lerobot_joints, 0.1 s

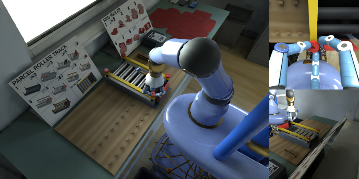R joints -77 35 -82 144 53 46 72, 327 25 129, 0 1 -100, -50 -87 0, 28, tips 0 -17 141, 25 6 146, -17 16 145. Torso joints 519. Base. Camera 78 549 900, 35 -50 -79, -82 -57 0
{"j1.pos": -76.5, "j2.pos": 35.1, "j3.pos": -82.3, "j4.pos": 143.6, "j5.pos": 53.4, "j6.pos": 45.7, "j7.pos": 72.2, "grip.pos": 20, "thumb_x.pos": 0.0, "thumb_y.pos": -17.0, "thumb_z.pos": 141.4, "index_x.pos": 24.6, "index_y.pos": 5.9, "index_z.pos": 146.1, "middle_x.pos": -17.4, "middle_y.pos": 15.6, "middle_z.pos": 145.2, "t1.pos": 519.2, "forward.pos": 0.0, "left.pos": 0.0, "turn_left.pos": 0.0}

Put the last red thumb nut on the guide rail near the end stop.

{"j1.pos": -73.6, "j2.pos": 28.2, "j3.pos": -76.3, "j4.pos": 143.8, "j5.pos": 46.7, "j6.pos": 39.5, "j7.pos": 49.2, "grip.pos": 25, "thumb_x.pos": 0.0, "thumb_y.pos": -29.0, "thumb_z.pos": 147.4, "index_x.pos": 24.7, "index_y.pos": 5.9, "index_z.pos": 146.1, "middle_x.pos": -17.2, "middle_y.pos": 15.5, "middle_z.pos": 145.2, "t1.pos": 518.7, "forward.pos": 0.0, "left.pos": 0.0, "turn_left.pos": 0.0}
